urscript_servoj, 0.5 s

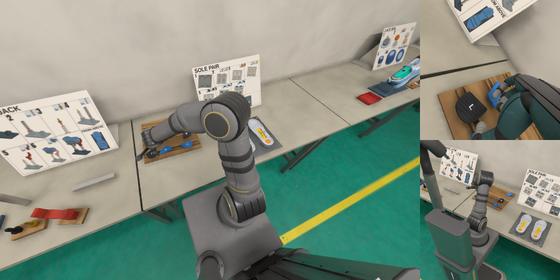R joints 3 24 42 116 -72 23 74, 451 251 53, -1 -1 -100, 94 34 -1, 30, tips 13 10 91, 13 69 92, 6 36 62. Torso joints 480. Base. Head -23 54. Camera 7 131 642, 54 -23 -81, -39 -92 0
servoj([0.0499, 0.4207, 0.7245, 2.0267, -1.2641, 0.4062, 1.2938])
rq_move(161)
set_thumb([0.013, 0.010, 0.091])
set_index([0.013, 0.069, 0.092])
set_middle([0.006, 0.036, 0.062])
set_torso([0.480])
set_base([0.000, 0.000, 0.0000])
set_head([-0.3984, 0.9506])

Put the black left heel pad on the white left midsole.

servoj([0.0181, 0.4731, 0.7335, 1.9850, -1.3225, 0.4438, 1.3490])
rq_move(162)
